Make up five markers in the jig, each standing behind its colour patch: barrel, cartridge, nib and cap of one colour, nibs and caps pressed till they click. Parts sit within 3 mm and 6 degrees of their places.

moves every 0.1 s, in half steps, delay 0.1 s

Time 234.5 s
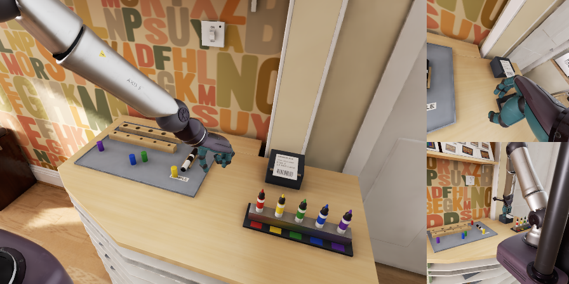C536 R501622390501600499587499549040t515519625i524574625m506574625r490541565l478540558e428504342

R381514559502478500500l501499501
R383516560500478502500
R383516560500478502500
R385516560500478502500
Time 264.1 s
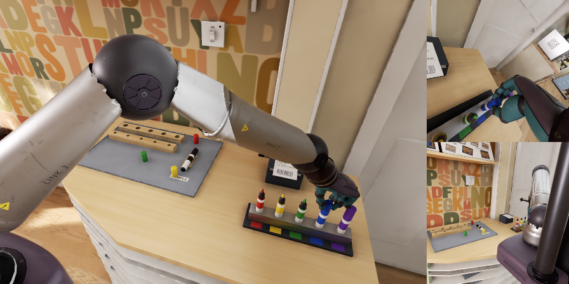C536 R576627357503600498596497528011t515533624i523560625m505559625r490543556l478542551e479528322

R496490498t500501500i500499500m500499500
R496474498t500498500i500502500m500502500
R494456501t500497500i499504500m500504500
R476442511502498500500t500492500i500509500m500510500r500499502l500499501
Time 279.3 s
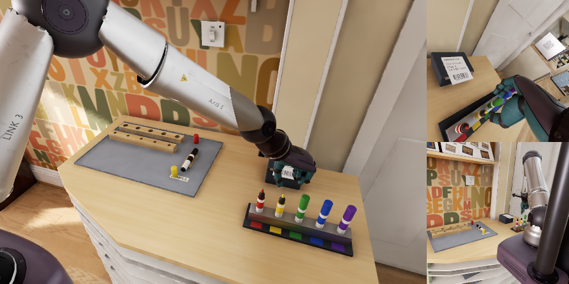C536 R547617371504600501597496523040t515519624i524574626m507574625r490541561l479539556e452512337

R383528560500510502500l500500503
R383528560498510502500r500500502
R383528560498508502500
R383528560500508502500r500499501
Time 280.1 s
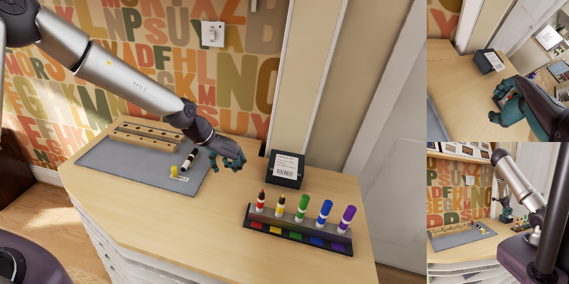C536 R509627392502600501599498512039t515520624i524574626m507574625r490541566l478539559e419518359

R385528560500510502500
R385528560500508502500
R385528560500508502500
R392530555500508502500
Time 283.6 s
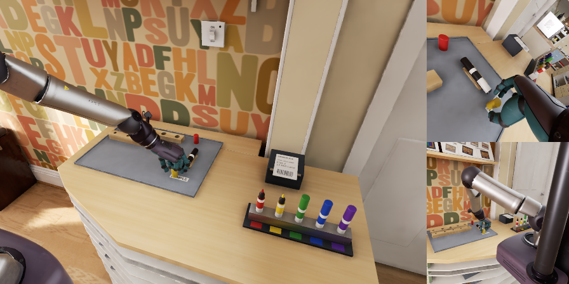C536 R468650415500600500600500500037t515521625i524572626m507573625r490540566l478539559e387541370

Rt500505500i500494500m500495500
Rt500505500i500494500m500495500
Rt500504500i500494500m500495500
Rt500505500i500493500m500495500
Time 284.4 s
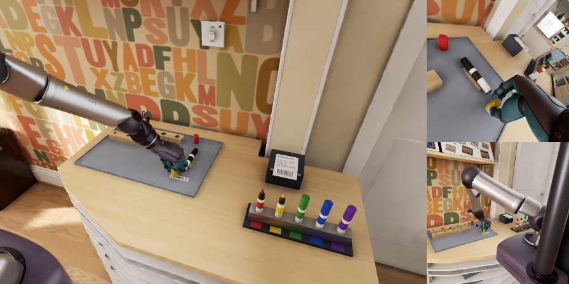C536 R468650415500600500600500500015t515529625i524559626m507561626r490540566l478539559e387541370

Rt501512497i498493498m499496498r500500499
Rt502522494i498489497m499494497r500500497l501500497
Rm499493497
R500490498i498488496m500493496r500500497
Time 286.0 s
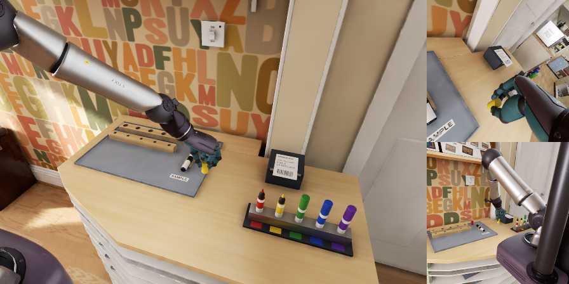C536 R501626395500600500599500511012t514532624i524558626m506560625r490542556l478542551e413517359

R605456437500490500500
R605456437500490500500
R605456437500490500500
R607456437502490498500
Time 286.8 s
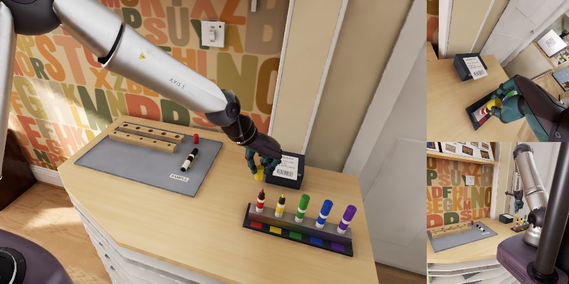C536 R536612374500600500597500523012t514532624i524558626m506560625r490543556l478542551e443507339

R579502452502492500500
R552520468
R529530481
R509526493500498498500
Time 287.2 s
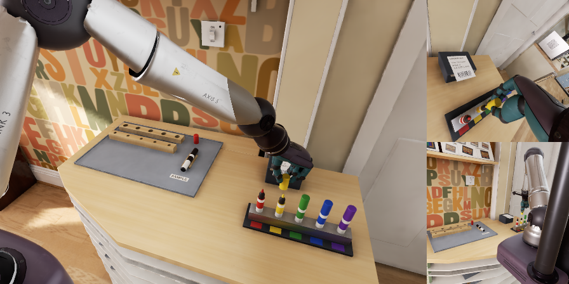C536 R550614366500600501596500527012t514532624i524558626m506560625r490543556l478542551e458510328

R502518496
hold
R498502498
hold
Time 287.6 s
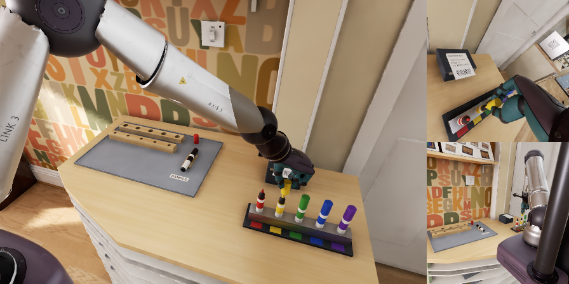C536 R550617366500600501596499528012t514532624i524558626m506560625r490543556l478542551e459511329

hold
Rt504518494
hold
R496498499
hold
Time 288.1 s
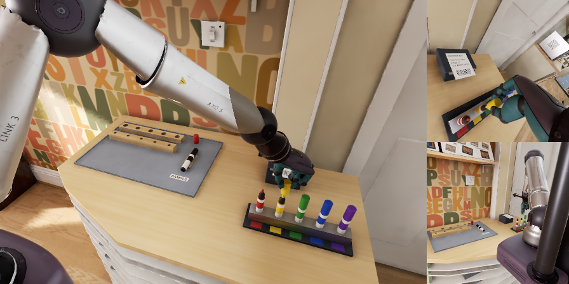C536 R550617366501600501596499528012t515532624i524558626m506560625r490543556l478542551e459511329

R496498499
hold
hold
R496500499496500499500
R496502499490500499500
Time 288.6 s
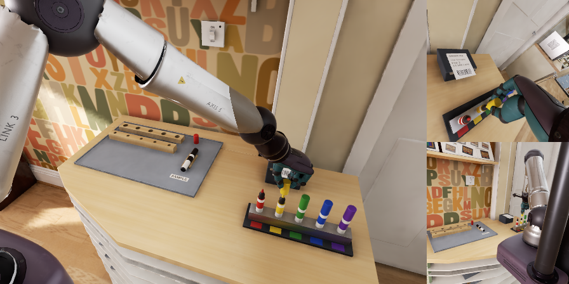C536 R550617366501600500596499528012t515532624i524558626m506560625r490543556l478542551e459511329

R496504501488500496500
R498506500
R498510498
R499512496
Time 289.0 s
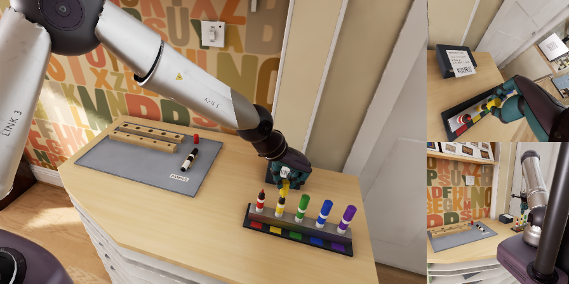C536 R550618366502600495596500528012t515532624i524558626m506560625r490543556l478542551e457513333

R498512498
R498512500
R498510500
R498512498
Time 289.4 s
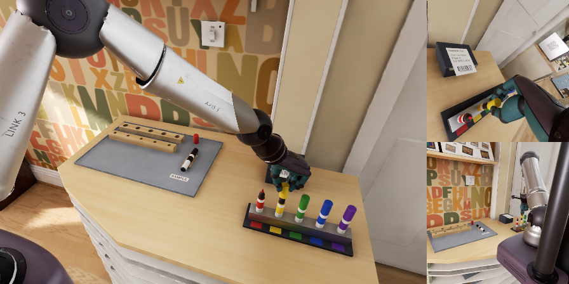C536 R550620366502600495596500528012t515532624i524558626m506560625r490543556l478542551e458514334

R498512498
R498512498
R498512498
R498510498t502518494i497487495m499493497
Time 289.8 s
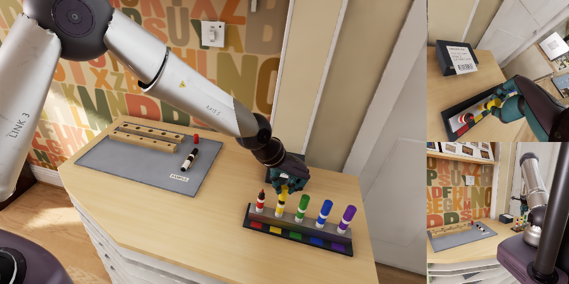C536 R549623366502600495596500528012t515532624i524558626m506560625r490543556l478542551e459515335

R498510498
R500510500
R498512500
R498512500
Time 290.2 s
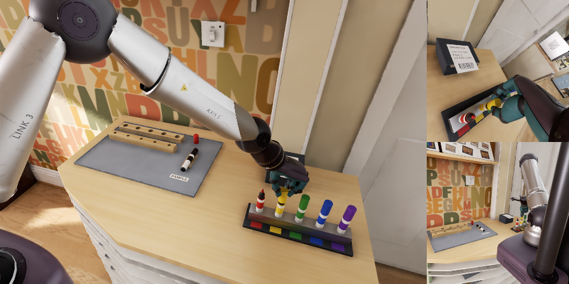C536 R550625366502600495596500528012t514532624i524558626m506560625r490543556l478542551e459516335

R498512498
R498512498
R498512498
R498514498t503519494
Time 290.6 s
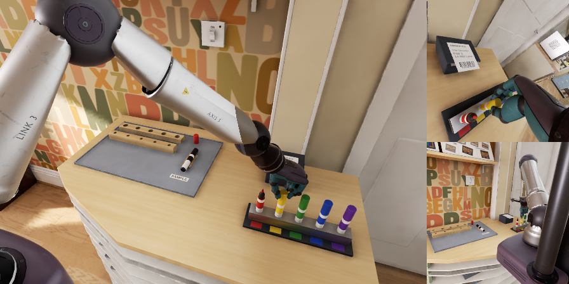C536 R550627366502600495596499528012t514532624i524557626m506560625r490543556l478542551e460517336

R498516498t503522492i497486494m500491496
R498498498500500500500t504525491i497484494m500490496
hold
hold
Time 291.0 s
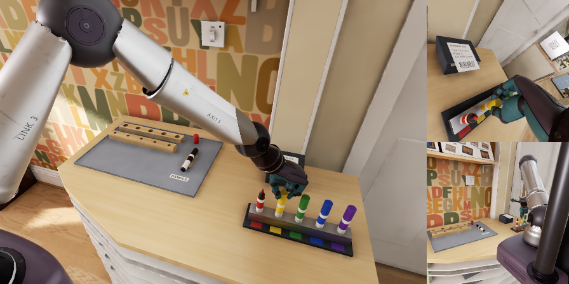C536 R550627366502600495596499528011t514532624i525556626m506559625r490543556l478542551e460517336

hold
hold
hold
R498496498t504522492i496488495m500492496
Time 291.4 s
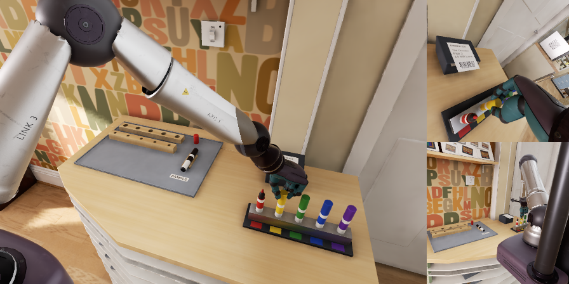C536 R550627366502600495596499528011t514531624i525556626m506559625r490543556l478542551e460517336

R498492498t502510497i498495498m500496498
R498476498t500499500i500501500m500501500
R496460501t500497500i501502500m500503500
R483450520500496502500t500496500i500504500m500505500
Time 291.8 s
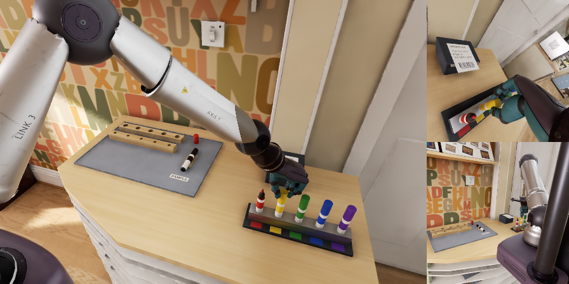C536 R550625366502600495596499528015t514529625i525558626m506561625r490543556l478542551e460516336

R468452544500492502500t501487500i500515500m500514500r500498504l500499503
R450472572502486500500t501489500i499517499m500511500r500499503
R436494591502482500500t501494500i499512499r500498507l501498506
R429512600502480500500i499504499r500500504
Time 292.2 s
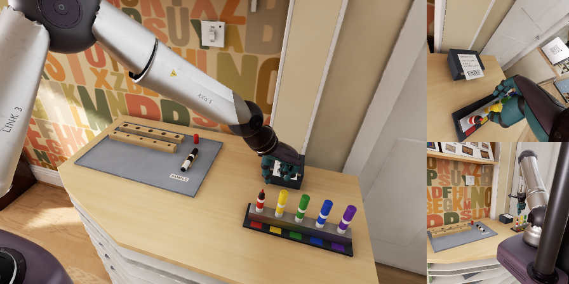C536 R542618377502600496594499535040t514518625i524574625m506573625r490542560l478540555e453512337

R427520601502480502500r500500504l500500503
R427522601502480502500t500501500r500500502l500500502
R427522601502480502500r500500502l500500502
R428522604502480500500
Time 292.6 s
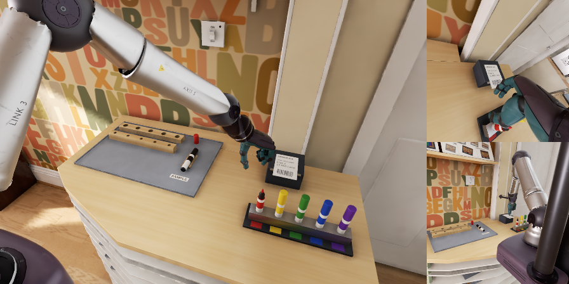C536 R531622394501600497590500545040t515519625i524574625m506574625r490541564l478540558e449514343

R428522602502480500500r500499501
R428522602502480500500r500499501
R428522602502480500500
R428522602502478500500
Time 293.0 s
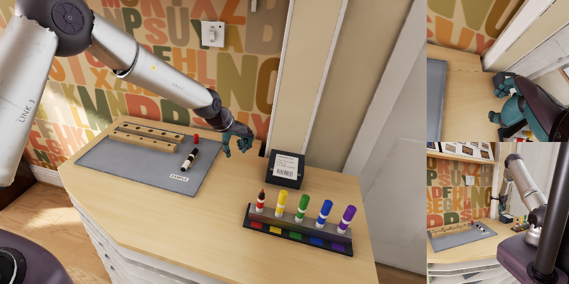C536 R519626413501600498583500555039t515519625i524574625m506574625r490540565l479540559e444518350

R427522601502478502500
R427522601502480502500
R428522602502480500500
R428522602502480500500
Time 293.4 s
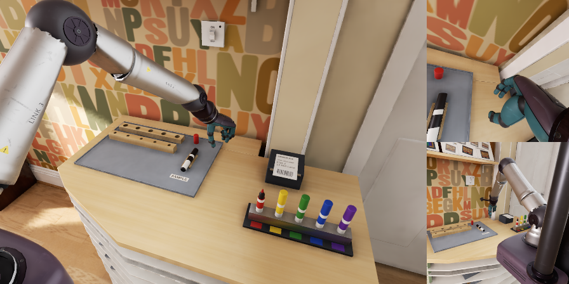C536 R506630432501600498575501566039t515519625i524574625m506574625r490540566l479540559e441524357

R428522602502480500500
R428522602502480502500
R431522600502480502500
R436522589504482501500
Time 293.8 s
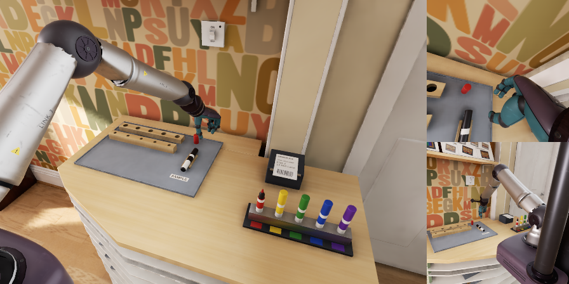C536 R492635453500600499565501576039t515519625i524574625m506574625r490540566l479540559e437535366

R446524574504486501500
R463526552502490500500
R476526533502492500500
R488522517
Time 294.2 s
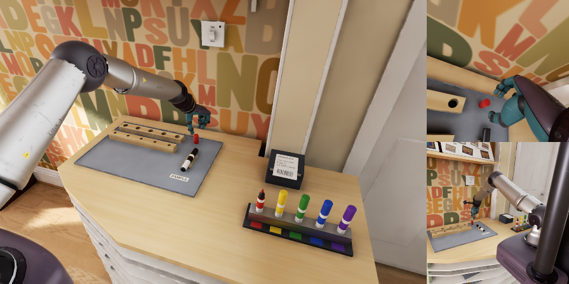C536 R484640464500600500559500581039t515519625i524574625m506574625r490540566l479540559e436544371

R495516505
hold
hold
hold
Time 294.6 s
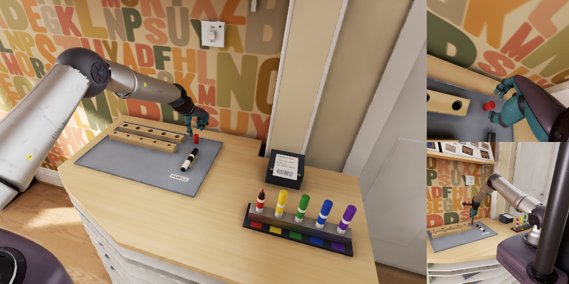C536 R484642465500600501559499581039t515519625i524574625m506574625r490540566l479540559e436546372

hold
hold
hold
R502500496
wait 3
R500510498
R500522498
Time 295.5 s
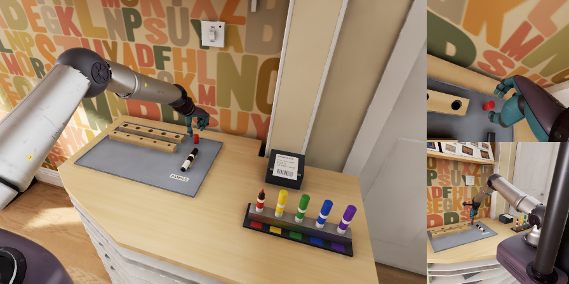C536 R484642465500600501559499581039t515519625i524574625m506574625r490540566l479540559e436546371

R500532498
R500534498
R500526498
R501518496
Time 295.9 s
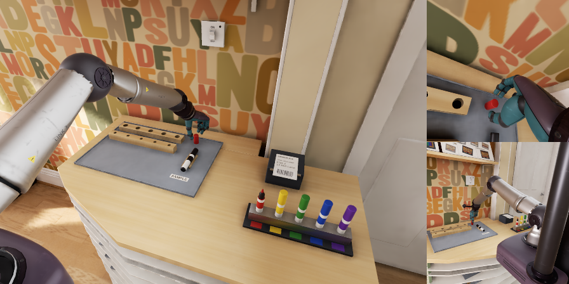C536 R484647465500600501559499581039t515519625i524574625m506574625r490540566l479540559e437549373

R500508498
hold
hold
hold
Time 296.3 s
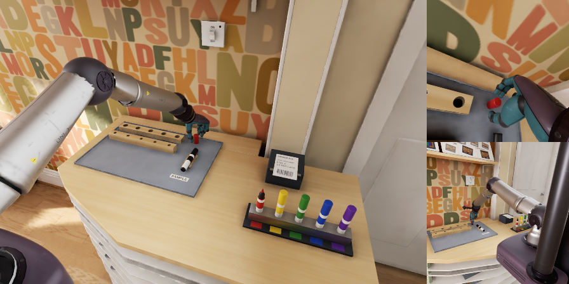C536 R484650465500600501559499581039t515519625i524574625m506574625r490540566l479540559e437551373

Rt500506500i500496500m500495500
hold
Ri500496500
Rt500505500i500496500m500495500
Rt500504500i500496500
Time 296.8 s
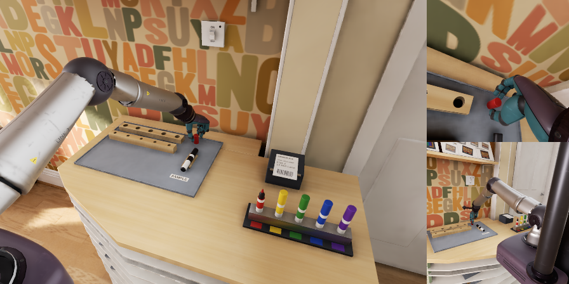C536 R484650465500600501559499581030t515525625i524570625m506569625r490540566l479540559e437551373

Rt500505500i500496500m500495500
Rt500505500i500496500m500495500
Rt500504500i500496500m500495500
Rt500505500i500496500m500495500
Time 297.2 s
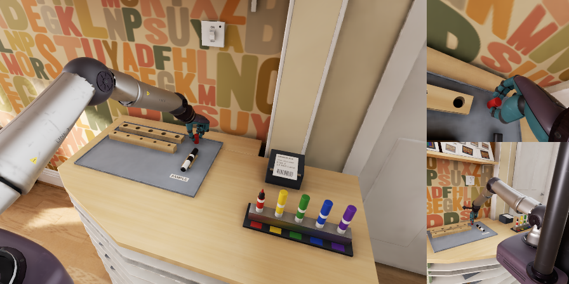C536 R484650465500600501559499581019t515530625i524566625m506563625r490540566l479540559e437551373

Rt500500499i500496500m501500500
R500496498t500500499i500496500
R500490498t501508498i499498499m500496498
R501478496t502518495i499495498m499491497r500500498l500500498
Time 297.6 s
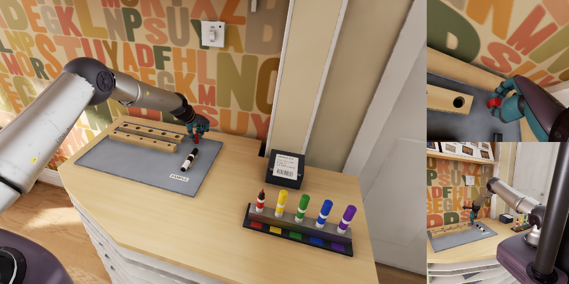C536 R484650465500600501559499581016t515530624i524561626m507562625r490540566l479540559e437551373

R505464489500502500500t502521493i498494497m499490496r500500497l501500497
R511452477500504500500t501519494i499492497
R526448455500510500500t501517494r500500497l501501498
R539450432500514500500r500500497l500500498
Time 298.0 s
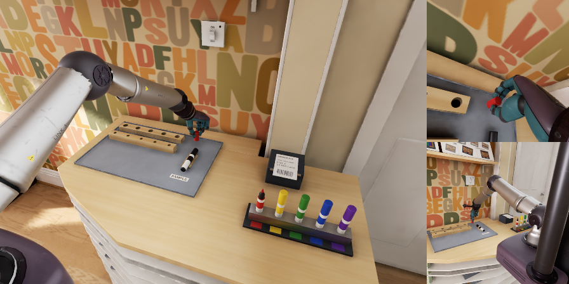C536 R485644463500600501560499580012t516534624i524562625m506561625r490540563l479540556e436544371

R550456412500518500500i498492498l500500498
R555462400500518500500r500500497l500500498
R558464394500520502500
R560466393498522502500t500518494i499491497m499490496r500501497l500501498
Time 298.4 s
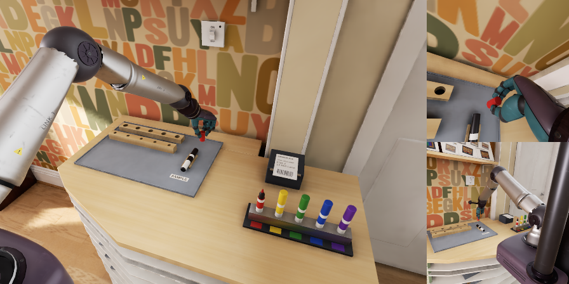C536 R492637450500600501567499574012t516534624i524562625m506561625r490540560l479540554e437534366

R562466393498522500500l500501498
R560468393500520500500
R560466393500520500500t500517495i498492498r499501499l500501499
R560466393500522500500l500501499
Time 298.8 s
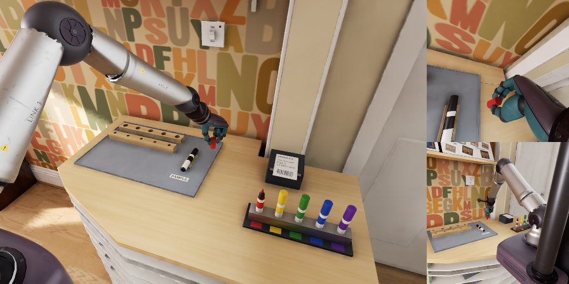C536 R504630428500600501577499564012t515534624i524562625m505561625r490541557l478541552e439521356

R558466394500522500500r500501499
R558468394498522500500
R560468393498520500500
R560466393500520500500
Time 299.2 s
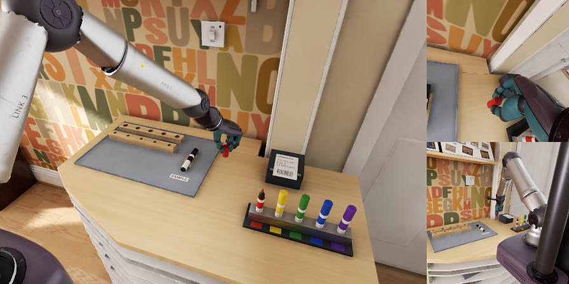C536 R513625412500600501584499554012t515534625i523562625m505561625r490542556l478542551e440516350

R560466393500520500500
R560466393500522500500
R558468393500522500500
R558468394500522500500
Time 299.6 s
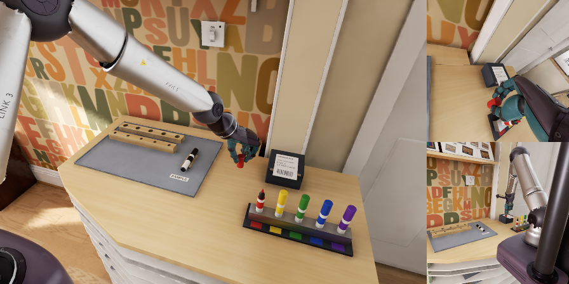C536 R524619393501600501590499543012t515534625i523562625m505561625r490542556l478542551e443510342

R553472404500518500500
R545480419498516500500
R532496440498512500500
R521508458498508500500
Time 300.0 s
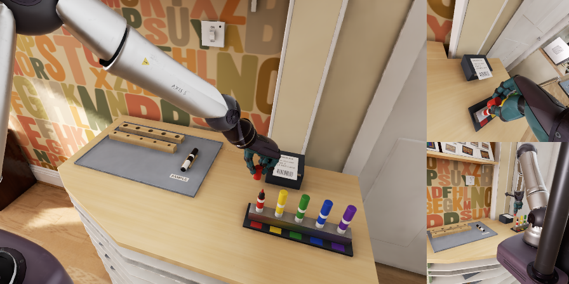C536 R534614375501600501595499531012t515534625i523562625m505561625r490542556l478542551e446506334

R511514477500504500500t499517494i499492497m501491496r499501500
R505512489
R501508496
hold
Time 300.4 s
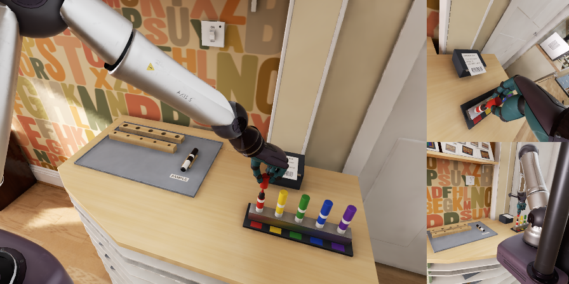C536 R536616370500600500596499528012t514534625i524561625m506561625r490543556l478542551e449507333

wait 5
R498498500
hold
hold
R496498499
R494500499498500498500t502517494
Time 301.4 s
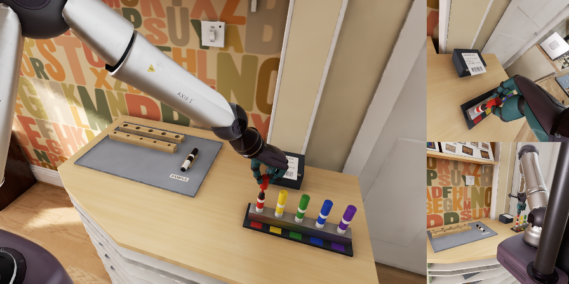C536 R536617370501600500596499528012t514534624i524561625m507561625r490543556l478542551e449507334

R494504499497500496500
R496508499
R498510498
R498512498
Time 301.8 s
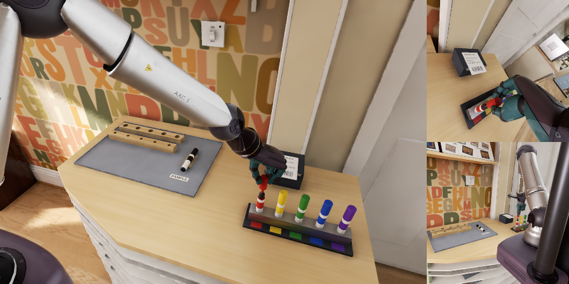C536 R536618370502600499596498528012t515534624i524561625m507561625r490543556l478542551e447508336

R498512498
R498512498
R498512498
R498512498
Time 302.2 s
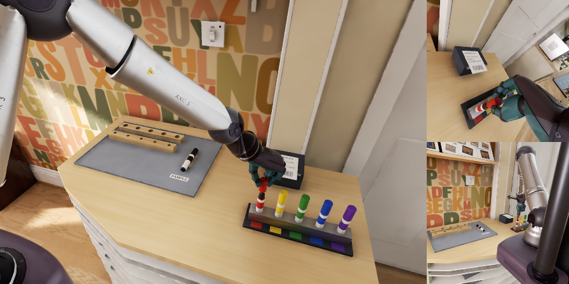C536 R536620370502600499596498528012t515534624i524561625m507561625r490543556l478542551e448509337

R500512498
R500512500
R500512500
R498512500
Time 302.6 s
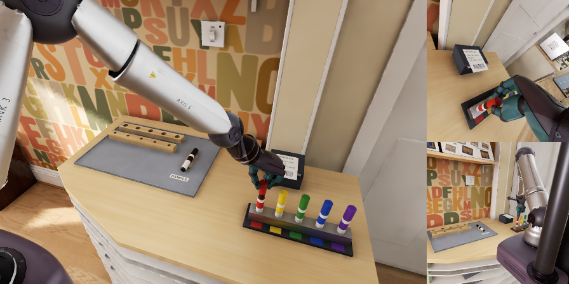C536 R536622370502600499596498528012t515534624i524561625m507561625r490543556l478542551e449510338

R498512498
R498512498
R498512498
R498512498
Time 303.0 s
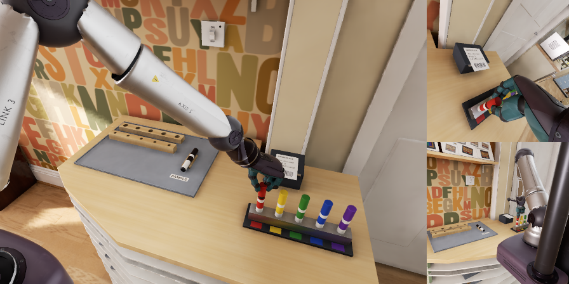C536 R536625370503600499596498528012t515534624i524561625m507561625r490543556l478542551e450511339

R498512498
R498512498
R498510498
R498512498
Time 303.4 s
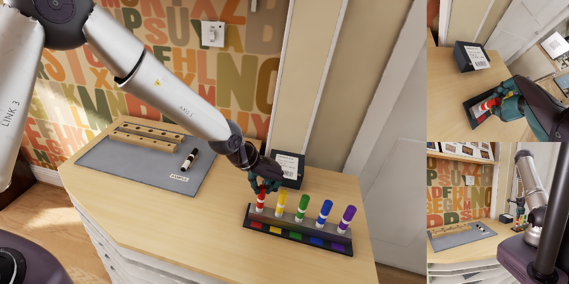C536 R536627370503600499596498528012t515534624i524561625m507561625r490543556l478542551e451513340

R498516498t502519493i498491497m499489495
R498518498t502522492i498490497m499488495
R498498498t503524490i498489496m499487494
hold
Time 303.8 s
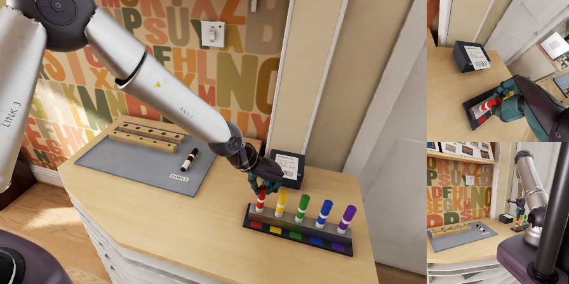C536 R536628370503600499596497528012t515534624i524561625m506560625r490543556l478542551e451513340

hold
Rt502524491
hold
hold
R498496500t501512496i499495498m500493497
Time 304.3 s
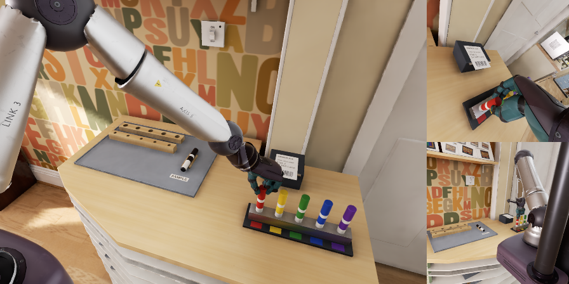C536 R536627370503600499596498528012t515534624i524561625m506560625r490543556l478542551e451513340

R498492500t500500499i500500501m500499500
R498478498t500498500i500502500m500502500
R498460498t500497500i500504500m500504500
R497436494t500490500i500511500m500511500r500499502l500499501
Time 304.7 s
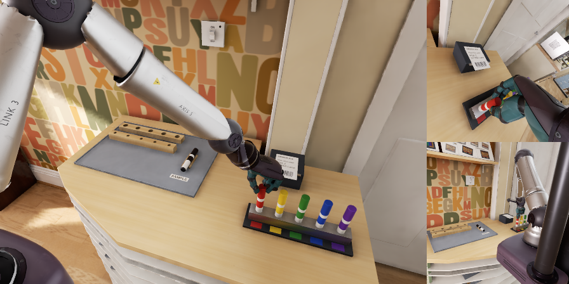C536 R536625370503600499596498528016t515531624i524563625m506562625r490543556l478542551e450512339

R496418487t500484500i500517500m500517500r500499504l501498505
R490408464t500488500i500511500m500512500l500499503
R483410443m500505500r500499506l501499505
R479424431i500499500l501499504
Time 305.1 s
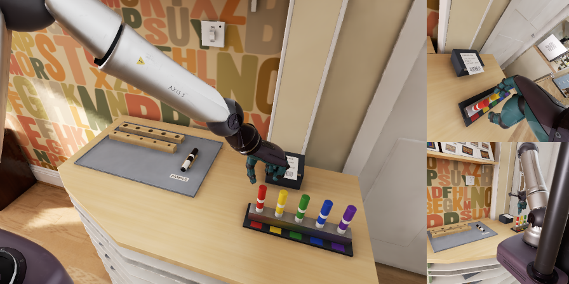C536 R534609365503600499596498528045t515517624i524577625m506577625r490541561l478540555e443502330

R477442430r500499504
R481460443r500500502l500500502
R487472458r500500502
R493484475l500500501
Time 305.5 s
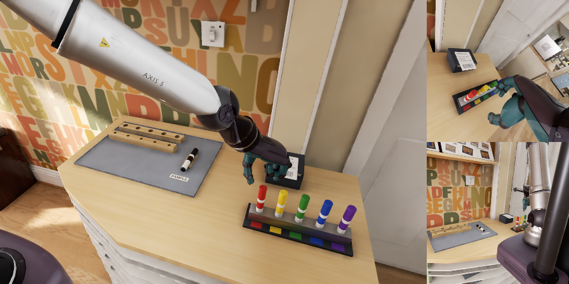C536 R531601355503600499596498528045t515516624i524576625m506577625r490541565l478539559e438496320

hold
hold
hold
R498498500
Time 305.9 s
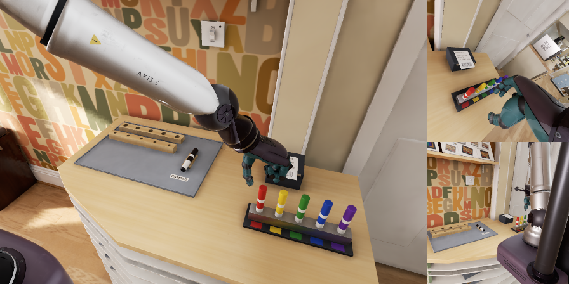C536 R531600353502600499596498528045t515516624i524576625m506577625r490541566l478539559e437496319

hold
hold
hold
hold
